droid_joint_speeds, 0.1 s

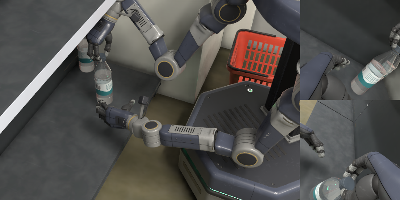R joints 26 36 29 95 21 -115 -64, 432 -424 254, 0 -1 -100, 92 40 0, 22, tips 15 26 125, 24 62 126, 6 64 126, -10 43 56, -22 42 51. L joints -45 26 6 52 78 -29 -11, 426 -289 142, -31 -89 -34, -94 33 0, 96, tips 15 12 123, 21 -106 124, 4 -106 125, -13 -107 122, -28 -104 102. Torso joints 31. Camera 775 730 1224, -30 -64 -70, -92 39 4

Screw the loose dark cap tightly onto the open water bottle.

[1.13, -0.13, -1.54, -0.11, 1.15, 0.03, 0.05, 0.93, 0.000, 0.000, 0.000, 0.000, 0.000, 0.000, 0.000, 0.000, 0.000, 0.000, 0.000, 0.000, 0.000, 0.000, 0.000, 0.00, 0.00, 0.00, 0.01, -0.01, 0.00, 0.01, 0.00, 0.000, 0.000, 0.000, 0.000, 0.000, 0.000, 0.000, 0.000, 0.000, 0.000, 0.000, 0.000, 0.000, 0.000, 0.000, -0.002]
